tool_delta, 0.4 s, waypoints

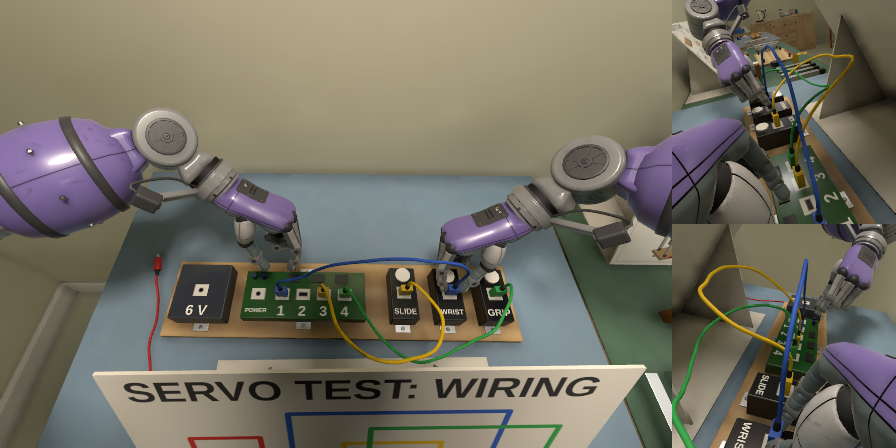R 182 448 162, -8 91 -40, -99 -4 11, 3, tips 16 35 123, 16 61 126, 7 45 63, -10 43 56. L -90 432 190, 8 91 -40, -100 8 -1, 14, tips 15 -26 124, 15 -67 125, 7 -43 74, -10 -40 66. Base. Head 0 59. Camera 1340, 0 86 52, 100 0 0

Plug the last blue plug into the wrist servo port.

R498502508508500481497t504535481i507462479m500500500r500500500 L500500500500500500501t500501500i500500500m500500500r500500500 B500500500
